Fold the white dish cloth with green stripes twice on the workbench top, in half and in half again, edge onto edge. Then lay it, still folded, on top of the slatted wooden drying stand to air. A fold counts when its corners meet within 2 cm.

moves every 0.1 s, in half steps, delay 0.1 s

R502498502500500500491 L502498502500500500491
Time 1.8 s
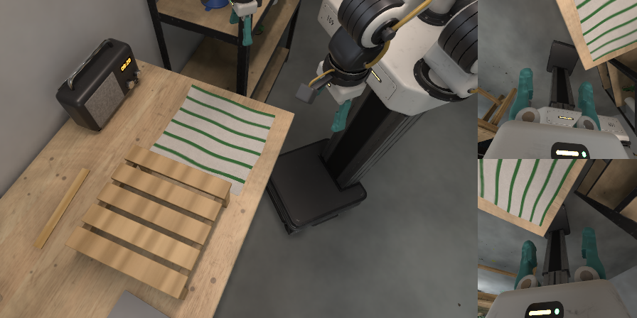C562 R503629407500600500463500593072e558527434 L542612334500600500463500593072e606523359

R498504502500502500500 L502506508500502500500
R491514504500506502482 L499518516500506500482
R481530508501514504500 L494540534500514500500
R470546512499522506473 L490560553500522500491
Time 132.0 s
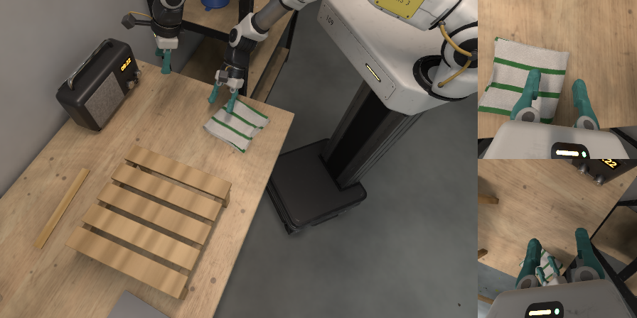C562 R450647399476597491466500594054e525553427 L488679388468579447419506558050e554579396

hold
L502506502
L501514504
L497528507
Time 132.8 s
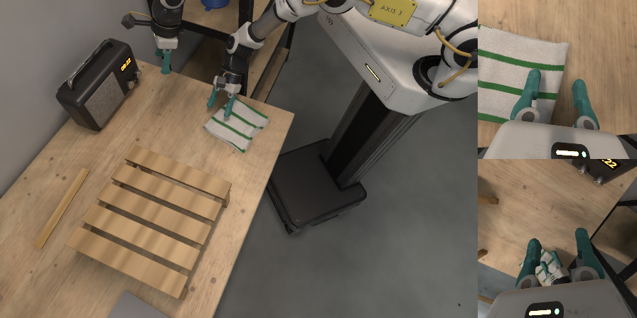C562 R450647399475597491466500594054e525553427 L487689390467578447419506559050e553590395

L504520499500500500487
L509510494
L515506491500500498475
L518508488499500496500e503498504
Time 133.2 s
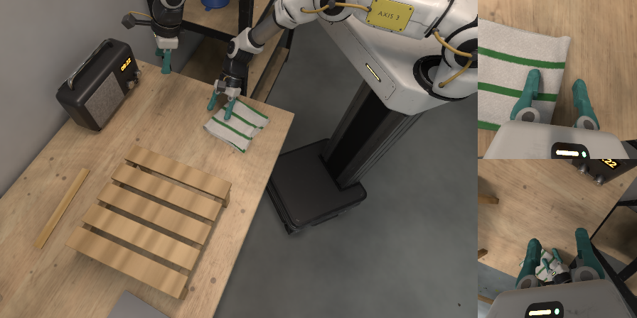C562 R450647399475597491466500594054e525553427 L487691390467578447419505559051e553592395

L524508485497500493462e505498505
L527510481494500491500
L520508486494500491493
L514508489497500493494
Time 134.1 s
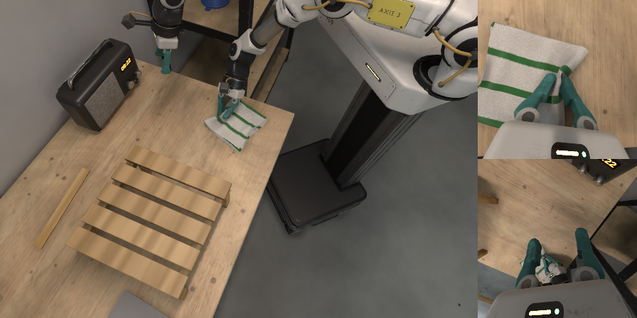C562 R451647399475597491466500594054e524553427 L491691387471578445420512559005e554592396

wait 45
L507498495503500504500
L511488492505500507500
L512468490508500511500
L516446489509498513500
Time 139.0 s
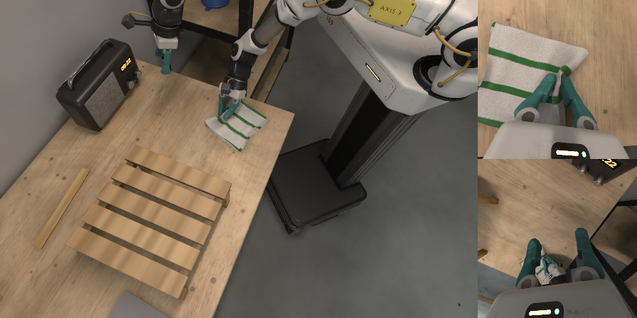C562 R450647399476597491466500594054e525553427 L492690386469578446420508559004e555586397

L522428486508498511500
L527418481505500507500
L527412472e528412497
L526410465500502500500
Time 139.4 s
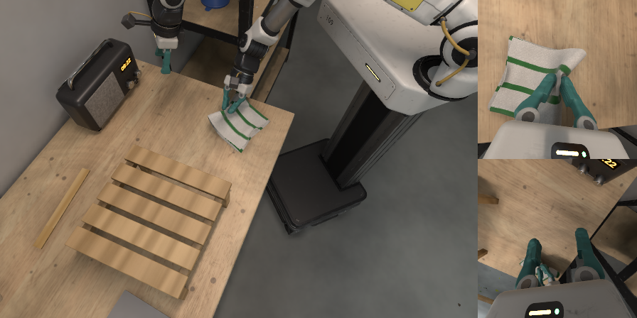C562 R451647399476597491466500594054e525553427 L495676383463579450420500559004e560568398

L517414450498504500500
L508416435498506500500
L502424426498506500500
L498430427498506500500
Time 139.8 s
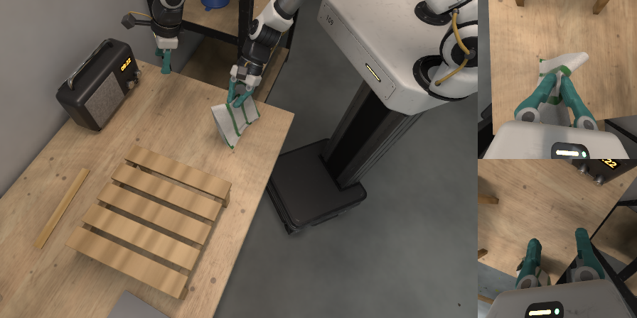C562 R450647399476597491466500594054e525553427 L498659373461578452422499562004e565552392

L499446443498506500500e516464475
L500462459e511476486
L500480480498502500500e505490493
Le499498494
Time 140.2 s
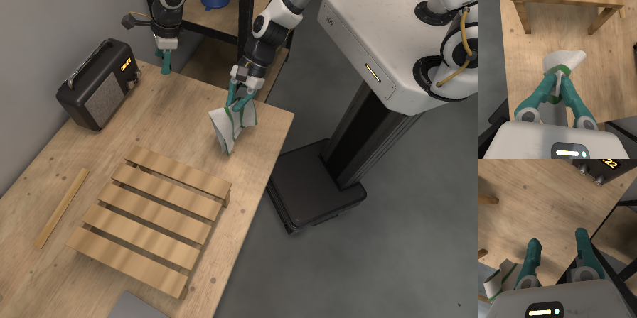C562 R450647399475597491466500594054e524553427 L498649363459578453424500565004e567547388

hold
L504498499
hold
hold
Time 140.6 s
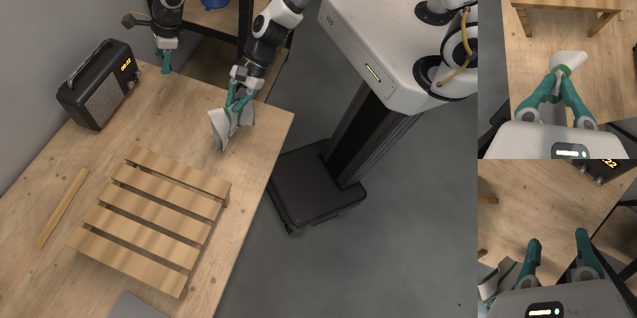C562 R450647399475597491466500594054e525553427 L497649362459578452424500565004e567546388

hold
hold
hold
hold
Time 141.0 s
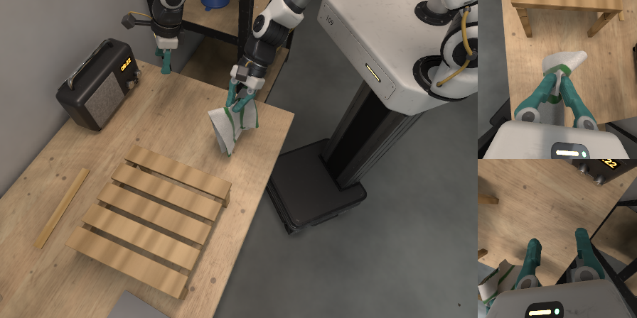C562 R450647399475597491466500594054e525553427 L497649362459578452424500565004e567547388

hold
hold
hold
hold
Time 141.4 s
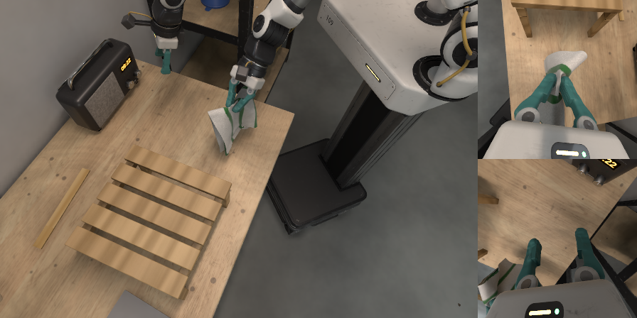C562 R450647399475597491466500594054e525553427 L497649362459578452424500565004e567547388

hold
hold
hold
hold
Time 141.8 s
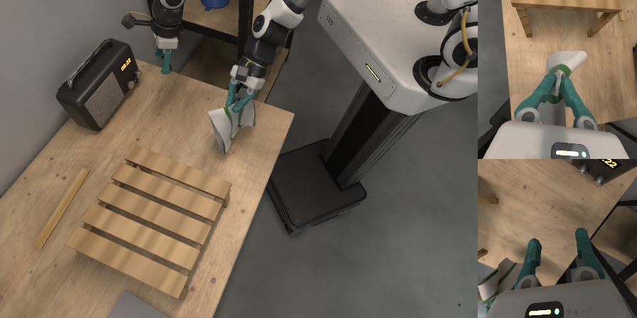C562 R450647399475597491466500594054e525553427 L497649362459578452424500565004e567547388

hold
hold
hold
hold
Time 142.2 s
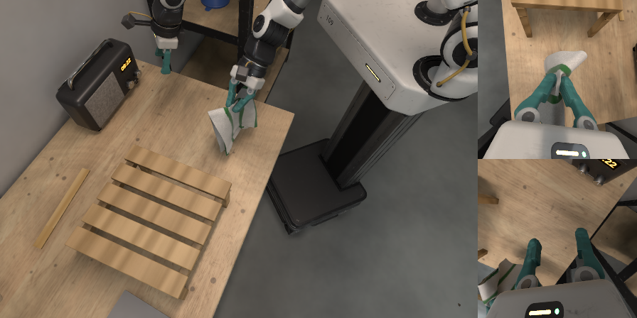C562 R450647399475597491466500594054e525553427 L497649362459578452424500565004e567547388

hold
L500484490500502502500
L496468480500504502500
L491442463498508502500
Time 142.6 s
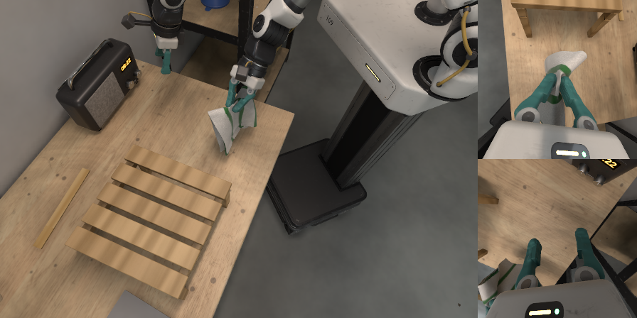C562 R450647399475597491466500594054e525553427 L497647361458577453425500566004e568545386

L487422452498510502500
L483408442498512502500
L482402436498512502500
L481406430498514502500
